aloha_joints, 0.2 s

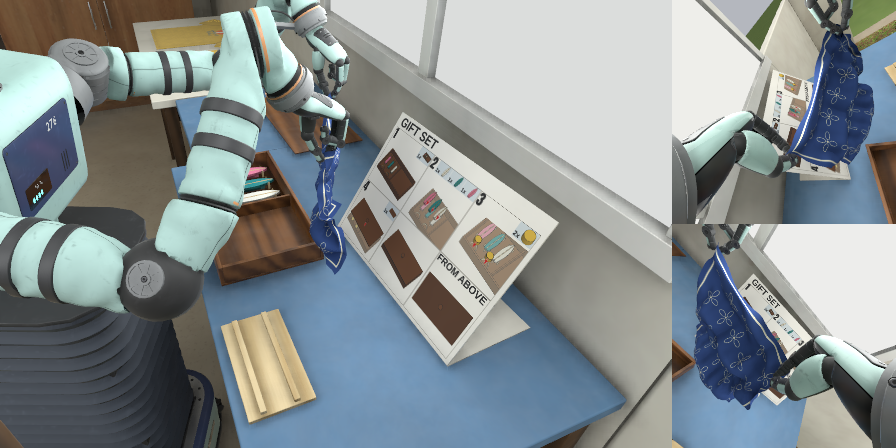R joints 83 28 -26 94 99 -133 83, 553 -40 332, 0 0 -100, 92 40 0, 0, tips 14 34 103, 15 43 104, 6 38 53. L joints 72 48 -15 95 111 -125 56, 563 200 331, 0 0 -100, -85 53 0, 0, tips 14 -33 103, 14 -44 104, 5 -38 52. Torso joints 226. Base. Camera 559 -643 677, 2 79 -62, 100 -1 2
[1.265, 0.838, -0.254, 1.658, 1.940, -2.190, 0.969, 0.00, 0.014, -0.033, 0.103, 0.014, -0.044, 0.104, 0.005, -0.038, 0.052, 1.454, 0.495, -0.450, 1.639, 1.736, -2.323, 1.443, 0.00, 0.014, 0.034, 0.103, 0.015, 0.043, 0.104, 0.006, 0.038, 0.053, 0.226, 0.000, 0.000, 0.000]

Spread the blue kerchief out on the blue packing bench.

[1.264, 0.837, -0.255, 1.660, 1.938, -2.189, 0.970, 0.00, 0.014, -0.042, 0.100, 0.015, -0.036, 0.100, 0.005, -0.038, 0.053, 1.451, 0.497, -0.448, 1.639, 1.734, -2.321, 1.438, 0.00, 0.014, 0.043, 0.100, 0.016, 0.034, 0.100, 0.006, 0.038, 0.053, 0.226, 0.000, 0.000, 0.000]
